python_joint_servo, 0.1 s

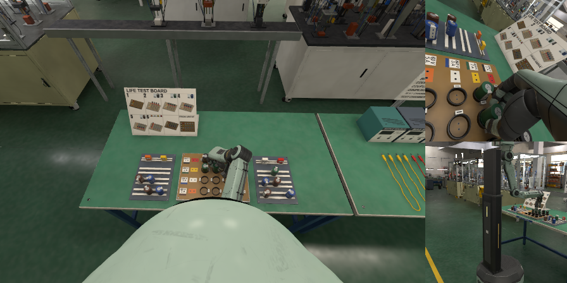R joints 16 9 83 33 -75 -66, 575 -19 72, 0 0 -100, 69 73 0, 26, tips 19 32 148, 31 76 149, 9 78 150, -14 52 67. Torso joints 809. Base. Head 0 55. Camera 100 -1 979, 57 0 -82, 0 -100 0
arm.servo_j([0.277, 0.158, 1.444, 0.580, -1.317, -1.155])
arm.gripper.move(0.026)
arm.move_thumb(0.019, 0.032, 0.148)
arm.move_index(0.031, 0.076, 0.149)
arm.move_middle(0.009, 0.078, 0.150)
arm.move_ring(-0.014, 0.052, 0.067)
torso.move(0.809)
base.move(0.000, 0.000, 0.000)
head.move(0.000, 0.960)

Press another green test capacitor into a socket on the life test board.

arm.servo_j([0.277, 0.161, 1.410, 0.586, -1.291, -1.173])
arm.gripper.move(0.011)
arm.move_thumb(0.021, 0.062, 0.138)
arm.move_index(0.029, 0.063, 0.145)
arm.move_middle(0.008, 0.062, 0.143)
arm.move_ring(-0.014, 0.051, 0.068)
base.move(0.000, 0.000, 0.001)
